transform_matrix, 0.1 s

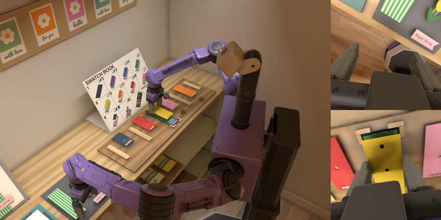R 497 -340 50, 0 0 -100, -34 -94 0, 57. L 544 339 123, 0 0 -100, 0 -100 0, 94. Camera 69 904 1150, 22 -73 -65, -96 -28 0
right matrix: 0.942 -0.335 0.000 0.497 -0.335 -0.942 -0.001 -0.340 0.000 0.001 -1.000 0.050; gripper: 0.057
left matrix: 1.000 0.001 0.000 0.544 0.001 -1.000 0.000 0.339 0.000 0.000 -1.000 0.123; gripper: 0.094

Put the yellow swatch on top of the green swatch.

right matrix: 0.945 -0.327 0.000 0.497 -0.327 -0.945 -0.002 -0.338 0.001 0.001 -1.000 0.047; gripper: 0.047
left matrix: 1.000 0.000 0.000 0.544 0.000 -1.000 0.000 0.339 0.000 0.000 -1.000 0.123
